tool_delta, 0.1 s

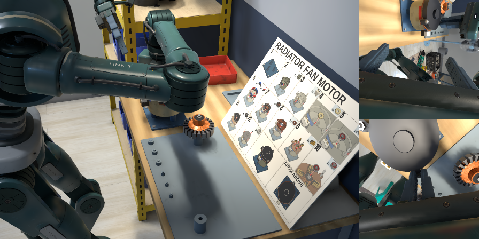R -48 588 966, -1 100 0, 96 1 -28, 9. L -182 532 1179, 40 59 -70, -5 -75 -66, 110. Base. Camera 711, 0 57 82, 100 -1 0

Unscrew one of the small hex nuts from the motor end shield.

R500500500500500500515 B500500500
